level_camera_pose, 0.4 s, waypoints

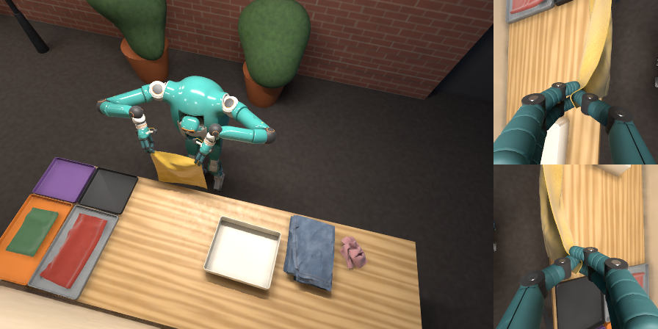R -480 1359 823, 23 82 -53, -20 -49 -85, 0, tips 0 -4 146, 12 0 146, -12 6 147. L -205 1358 757, -44 82 -37, 20 49 85, 0, tips 0 5 145, 12 -3 147, -12 -5 147. Base. Camera 2483, 5 87 48, 100 -5 0
R380840456523582447480451415000t500500500i500500500m500500500 L449840439456582463520549585000t500500500i500500500m500500500 B500500500

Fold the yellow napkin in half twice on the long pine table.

R380835458523583449480453414000t500527482i500482489m500477488 L449835441457583465520547586000t500474483i500521488m500523487
